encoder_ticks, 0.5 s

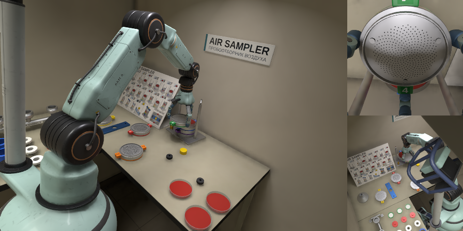R joints 1 28 86 1 56 -57, 530 -13 122, 0 0 -100, 57 82 0, 111, tips 0 -63 147, 55 32 148, -55 32 148. Torso joints 202. Base. Camera -297 -462 586, 77 47 -43, 56 -82 10
2065,2362,3030,2055,2682,1398,111,0,-63,147,55,32,148,-55,32,148,202,0,0,2048

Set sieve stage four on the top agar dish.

2056,2424,2918,2052,2731,1533,96,0,-48,148,35,18,148,-35,20,148,202,0,0,2048
